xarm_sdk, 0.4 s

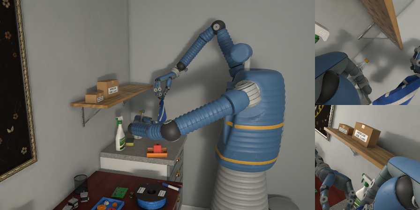R 633 -222 1276, 5 30 -95, 85 48 20, 0, tips 27 66 199, 37 86 201, 7 82 200, -22 81 193. L 667 -83 1105, -54 -81 -21, -83 55 0, 57, tips 26 -33 198, 37 -116 199, 7 -116 199, -22 -117 193. Camera 128 1709 1637, 26 -94 -21, -96 -27 0
right.set_servo_cartesian([632.7, -222.4, 1276.5, 168.3, -13.5, 122.3])
right.set_gripper_position(0)
right.move_thumb(26.6, 65.5, 199.0)
right.move_index(36.7, 86.2, 201.2)
right.move_middle(7.0, 81.6, 199.8)
right.move_ring(-21.9, 80.5, 193.5)
left.set_servo_cartesian([666.5, -83.2, 1104.8, 179.6, -77.8, -123.2])
left.set_gripper_position(314)
left.move_thumb(26.2, -33.4, 198.0)
left.move_index(36.9, -115.8, 199.5)
left.move_middle(7.0, -116.0, 199.4)
left.move_ring(-22.1, -116.7, 193.4)

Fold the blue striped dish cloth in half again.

right.set_servo_cartesian([629.1, -225.3, 1280.1, 168.3, -13.7, 134.2])
right.move_thumb(29.6, 95.3, 187.4)
right.move_index(36.4, 66.6, 193.2)
right.move_middle(7.9, 72.8, 195.4)
left.set_servo_cartesian([665.8, -84.8, 1100.7, 179.1, -77.8, -121.3])
left.move_thumb(26.0, -33.5, 198.0)
left.move_index(36.9, -116.2, 199.8)
left.move_middle(6.9, -116.1, 199.9)
left.move_ring(-22.1, -116.8, 193.4)
